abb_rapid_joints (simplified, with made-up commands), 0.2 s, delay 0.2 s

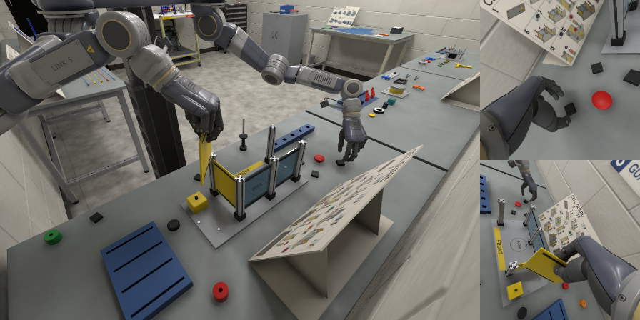R joints 44 79 -70 103 77 -74 11, 491 -89 294, 0 2 -100, 71 71 2, 0, tips 15 40 124, 23 53 126, 7 54 125, -10 42 56, -22 42 51. L joints 46 60 -46 29 75 -67 -72, 604 439 51, 0 0 -100, -80 60 0, 45, tips 15 -17 124, 23 -77 126, 7 -77 125, -10 -40 66, -21 -39 60. Torso joints 631. Base. Camera 875 -306 568, -60 50 -63, 64 77 0
T_ROB_R: MoveAbsJ [43.8,79.0,-70.2,103.1,76.5,-74.1,11.0], v10, fine, tool0;
T_ROB_R: g_MoveTo 0.0;
T_ROB_R: Set_thumb [15.0,39.6,123.9];
T_ROB_R: Set_index [23.1,53.4,125.6];
T_ROB_R: Set_middle [7.1,53.8,125.1];
T_ROB_R: Set_ring [-10.0,42.3,56.1];
T_ROB_R: Set_little [-22.0,42.2,50.9];
T_ROB_L: MoveAbsJ [46.3,59.7,-46.3,29.4,74.6,-66.6,-72.2], v10, fine, tool0;
T_ROB_L: g_MoveTo 44.7;
T_ROB_L: Set_thumb [15.0,-17.1,124.3];
T_ROB_L: Set_index [23.4,-76.8,125.6];
T_ROB_L: Set_middle [6.7,-76.8,125.4];
T_ROB_L: Set_ring [-9.8,-40.5,66.2];
T_ROB_L: Set_little [-21.3,-39.1,60.0];
Set_torso [631.3];
Set_base [0.0,0.0,0.0];

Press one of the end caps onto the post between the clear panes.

T_ROB_R: MoveAbsJ [24.1,82.7,-68.4,90.2,83.9,-72.4,-1.5], v400, fine, tool0;
T_ROB_R: Set_thumb [16.3,56.0,117.8];
T_ROB_R: Set_index [21.3,44.8,122.3];
T_ROB_R: Set_middle [6.0,47.2,121.1];
T_ROB_R: Set_ring [-10.5,41.8,56.7];
T_ROB_R: Set_little [-21.6,42.2,50.7];
T_ROB_L: MoveAbsJ [46.4,59.7,-46.3,29.6,74.6,-66.7,-72.1], v10, fine, tool0;
T_ROB_L: g_MoveTo 45.3;
T_ROB_L: Set_thumb [15.1,-16.3,124.4];
T_ROB_L: Set_index [23.4,-77.0,125.6];
T_ROB_L: Set_middle [6.8,-77.0,125.4];
T_ROB_L: Set_ring [-9.9,-40.1,65.5];
T_ROB_L: Set_little [-21.5,-38.8,59.6];
Set_torso [630.4];
Set_base [-0.3,0.1,0.0];
